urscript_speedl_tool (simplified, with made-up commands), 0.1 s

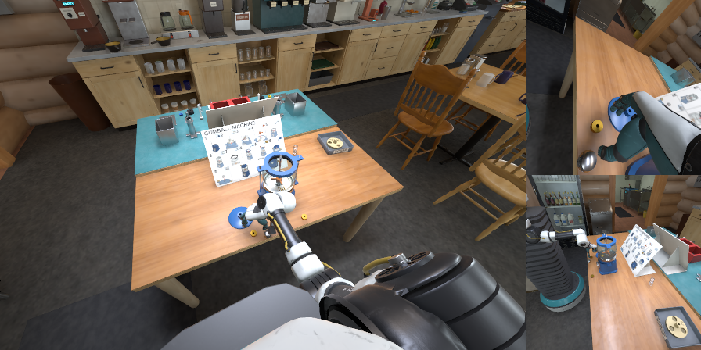R -35 783 410, 0 100 0, -97 0 24, 68, tips 15 5 124, 24 88 125, 6 88 125, -10 40 66, -21 39 60. Base. Head -25 48. Camera 840, 0 74 67, 100 0 0

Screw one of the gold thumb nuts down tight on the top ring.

speedl(in_tool([0.046, 0.004, 0.066, 0.00, 0.00, 0.00]), a=5)
rq_move(110)
set_thumb([0.002, 0.123, 0.002])
set_index([0.000, -0.124, 0.002])
set_middle([0.001, -0.118, 0.007])
set_ring([0.000, 0.000, 0.000])
set_little([0.000, 0.000, 0.000])
set_base([0.000, 0.000, 0.00])
set_head([0.00, 0.00])
